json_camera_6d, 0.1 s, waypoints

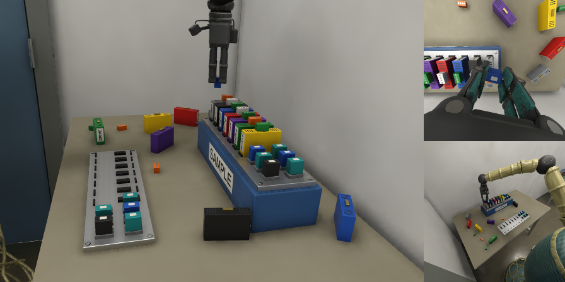R 17 -190 1034, -4 93 37, 3 -37 93, 29. Base. Camera 435, 5 -93 -37
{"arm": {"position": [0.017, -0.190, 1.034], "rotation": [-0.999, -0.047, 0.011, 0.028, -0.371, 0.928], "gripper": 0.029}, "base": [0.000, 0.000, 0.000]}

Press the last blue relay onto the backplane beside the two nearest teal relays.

{"arm": {"position": [-0.022, -0.176, 0.964], "rotation": [-0.971, -0.129, 0.201, 0.234, -0.347, 0.908], "gripper": 0.000}, "base": [0.000, 0.000, -0.001]}
